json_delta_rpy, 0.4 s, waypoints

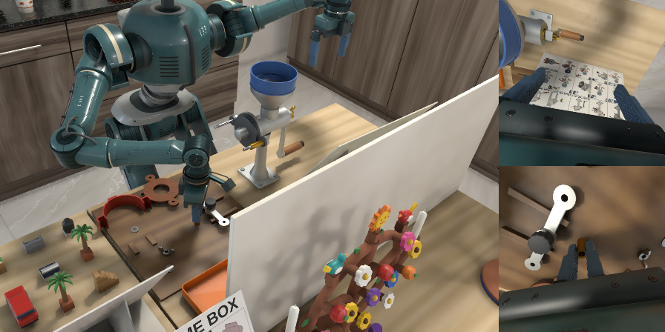R 481 -208 830, 0 0 -100, 70 -71 0, 14. L 440 264 1150, 0 0 -100, 0 100 0, 110. Base. Camera 1192 -697 1682, -58 54 -62, 64 77 7

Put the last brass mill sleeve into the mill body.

{"right": {"position": {"x": -14.6, "y": 9.3, "z": 70.7}, "rotation": {"roll": 9.9, "pitch": -4.5, "yaw": 3.7}, "grip": 0.08}, "left": {"position": {"x": -0.2, "y": 0.1, "z": 0.1}}, "base": {"forward": -0.1, "left": 0.0, "turn_left": 0.0}}
